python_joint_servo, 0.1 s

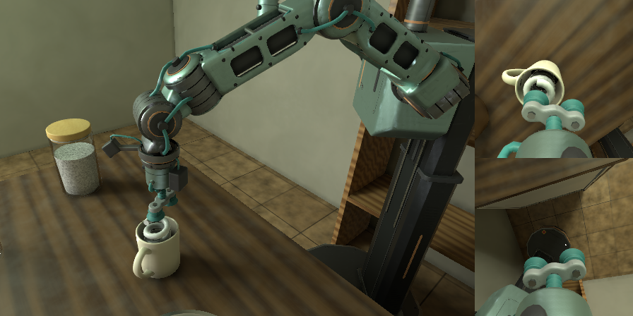R joints 146 -2 67 85 59 -58 141, 453 63 1268, 0 11 -99, 70 -71 -8, 40. L joints 127 22 -12 69 4 -53 136, 623 504 1038, 2 1 -100, -28 -96 -2, 40. Torso joints 725. Camera 457 993 1443, 5 -86 -50, -100 -8 4
right.servo_j([2.556, -0.039, 1.165, 1.475, 1.024, -1.019, 2.458])
right.gripper.move(0.040)
left.servo_j([2.209, 0.376, -0.211, 1.204, 0.075, -0.929, 2.373])
left.gripper.move(0.040)
torso.move(0.725)

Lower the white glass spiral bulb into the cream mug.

right.servo_j([2.556, -0.037, 1.167, 1.479, 1.024, -1.017, 2.460])
left.servo_j([2.316, 0.358, -0.231, 1.338, 0.092, -0.770, 2.367])
